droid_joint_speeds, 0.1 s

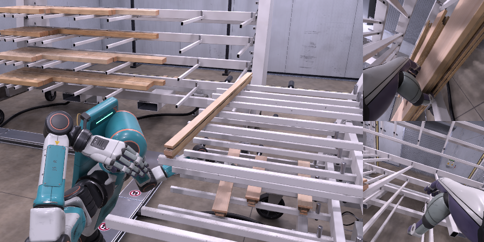R joints 134 66 -22 129 110 -115 83, 332 -231 524, 33 39 -86, 94 -13 30, 93, tips 15 -10 122, 21 103 119, 4 105 123, -13 105 119, -28 102 98. L joints 8 37 50 98 51 -60 -42, 471 668 34, 24 39 -89, -97 2 -25, 61, tips 16 -16 123, 21 -96 121, 4 -87 123, -13 -88 120, -28 -89 104. Torso joints 91. Camera 745 -1036 1008, -28 89 -36, 95 31 1

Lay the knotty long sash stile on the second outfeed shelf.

[-0.03, 0.02, 0.01, 0.01, 0.00, 0.01, -0.02, 0.00, 0.000, 0.000, 0.000, 0.000, 0.000, 0.000, 0.000, 0.000, 0.000, 0.000, 0.000, 0.000, 0.000, 0.000, 0.000, -0.19, -0.07, 0.26, 0.17, 0.20, -0.07, -0.09, 0.53, 0.000, 0.000, 0.000, 0.000, 0.000, 0.000, 0.000, 0.000, 0.000, 0.000, 0.000, 0.000, 0.000, 0.000, 0.000, 0.000]
